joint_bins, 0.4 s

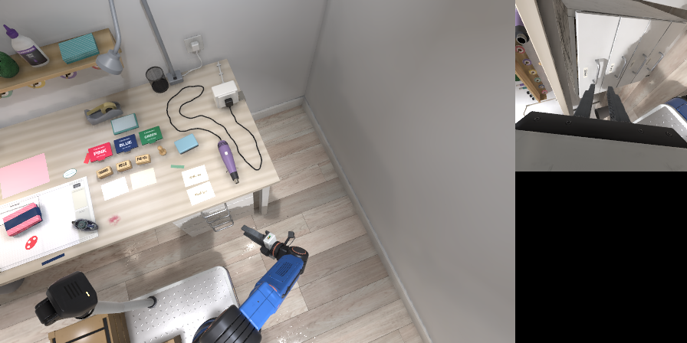R joints -23 15 132 66 75 -42, 586 328 115, -52 73 -44, 5 -49 -87, 30. Camera 558 101 1471, 12 33 -94, 93 -36 0

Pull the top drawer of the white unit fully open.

104 148 137 163 133 94 60
